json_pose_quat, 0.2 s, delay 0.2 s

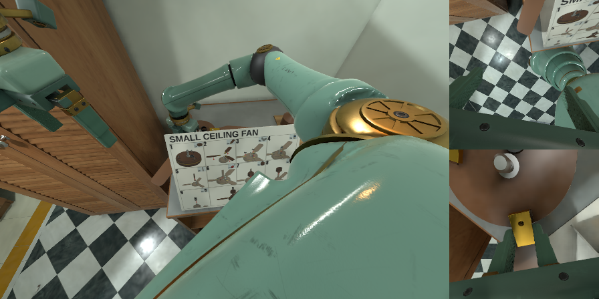R 504 -235 892, 0 0 -100, -94 -33 0, 25. L 404 -4 1208, 0 0 -100, -89 -46 0, 110. Base. Head -46 54. Camera 106 -52 1396, 40 -42 -81, -72 -70 0
{"right": {"position": [0.504, -0.235, 0.892], "rotation": [0.002, 0.815, -0.580, -0.001], "gripper": 0.025}, "left": {"position": [0.404, -0.004, 1.208], "rotation": [0.000, -0.853, 0.522, 0.000], "gripper": 0.110}, "base": [0.000, 0.000, 0.000], "head": [-0.800, 0.950]}

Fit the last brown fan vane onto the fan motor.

{"right": {"position": [0.503, -0.235, 0.882], "rotation": [0.001, 0.815, -0.580, -0.001], "gripper": 0.000}}
